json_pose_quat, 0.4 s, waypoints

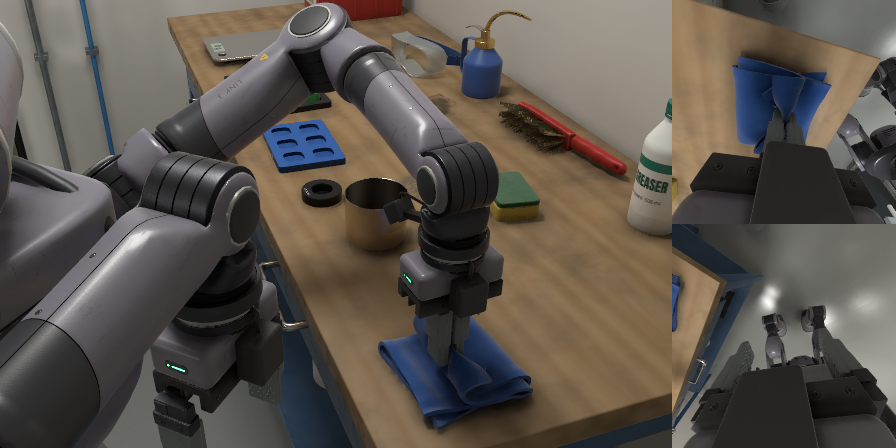R 339 34 1013, 0 0 -100, 0 -100 0, 94. L 432 298 922, 1 1 -100, -66 -75 -1, 8. Camera 604 -294 1464, -38 75 -53, 90 44 -2
{"right": {"position": [0.339, 0.034, 1.013], "rotation": [0.000, -1.000, 0.000, 0.000], "gripper": 0.094}, "left": {"position": [0.432, 0.298, 0.922], "rotation": [0.003, -0.936, 0.352, -0.002], "gripper": 0.008}}

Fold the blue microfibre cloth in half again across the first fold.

{"left": {"position": [0.429, 0.297, 0.923], "gripper": 0.048}}
